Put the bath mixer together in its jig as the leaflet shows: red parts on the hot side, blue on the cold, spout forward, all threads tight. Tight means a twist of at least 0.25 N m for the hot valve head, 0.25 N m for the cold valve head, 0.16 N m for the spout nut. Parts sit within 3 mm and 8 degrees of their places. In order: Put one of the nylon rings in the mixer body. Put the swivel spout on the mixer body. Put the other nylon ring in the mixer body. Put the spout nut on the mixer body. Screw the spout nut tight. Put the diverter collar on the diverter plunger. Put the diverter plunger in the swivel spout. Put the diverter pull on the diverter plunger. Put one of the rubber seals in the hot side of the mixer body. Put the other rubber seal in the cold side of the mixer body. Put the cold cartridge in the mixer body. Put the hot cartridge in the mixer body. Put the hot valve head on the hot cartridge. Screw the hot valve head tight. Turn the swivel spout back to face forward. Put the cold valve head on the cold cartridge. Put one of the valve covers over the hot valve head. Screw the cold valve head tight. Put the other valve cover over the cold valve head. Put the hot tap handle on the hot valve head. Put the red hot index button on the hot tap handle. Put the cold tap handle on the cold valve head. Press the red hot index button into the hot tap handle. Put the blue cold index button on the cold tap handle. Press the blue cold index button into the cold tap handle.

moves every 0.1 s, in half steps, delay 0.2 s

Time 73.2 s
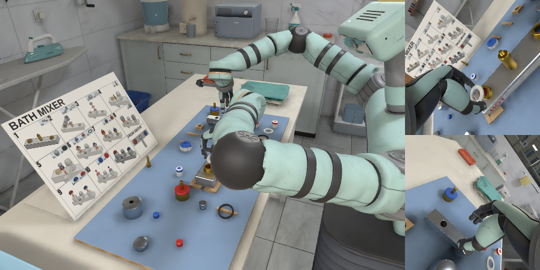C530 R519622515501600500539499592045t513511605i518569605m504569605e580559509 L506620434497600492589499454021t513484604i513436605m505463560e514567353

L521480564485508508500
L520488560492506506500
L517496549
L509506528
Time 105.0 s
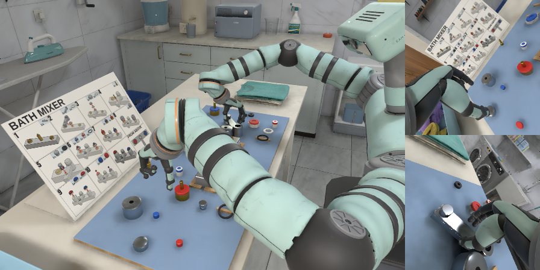C530 R526635510501600500596499527034t512515604i518562606m503562605e573569506 L473602379500600500582500443037t513495605i512427605m505463562e534570305

Ri500502500
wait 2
R502500501
R502506501
R504512501
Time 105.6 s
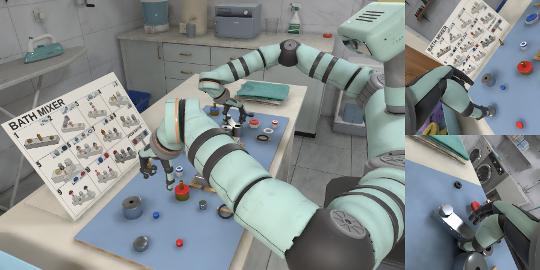C530 R526635510501600500596499527043t512511604i518567606m503567605e573569506 L473602379500600500582500443037t513495605i512427605m505463562e534570305

R503514503
R501512502
R502510501
R502508501
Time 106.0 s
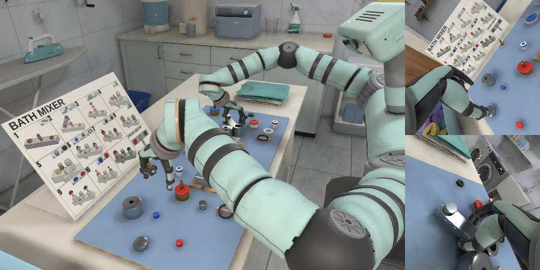C530 R526638511501600500596499527043t512511604i518567606m503567605e572571506 L473602379500600500582500443037t513495605i512427605m505463562e534570305

hold
hold
Rt500503500i500497500m500497500
Rt500505500i500495500m500495500
Rt500505500i500495500
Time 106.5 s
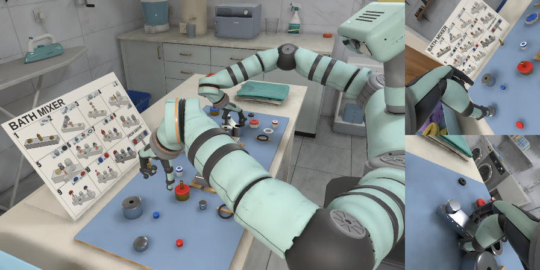C530 R526639511501600500596499527043t512511604i518567606m503567605e572572506 L473602379500600500582500443037t513495605i512427605m505463562e534570305

Rt500504500i500494500m500495500
Rt500504500i500494500m500495500
Rt500504500i500494500m500495500
Ri500494500m500495500
